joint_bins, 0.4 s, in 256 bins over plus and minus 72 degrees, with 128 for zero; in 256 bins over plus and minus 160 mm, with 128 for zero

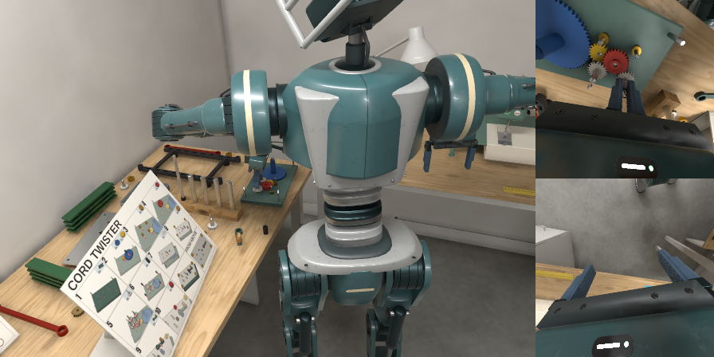R joints 68 88 -94 135 -110 72 -130, 273 -332 149, 0 0 -100, 0 100 0, 110. L joints 63 48 -95 106 58 -79 143, 399 236 57, 3 16 -99, -98 20 0, 9. Torso joints 483. Base. Camera -817 171 869, 84 2 -55, -3 -100 -7

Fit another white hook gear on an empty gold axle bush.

128 128 128 128 128 128 128 255 128 128 129 128 128 127 131 15 128 128 128 128
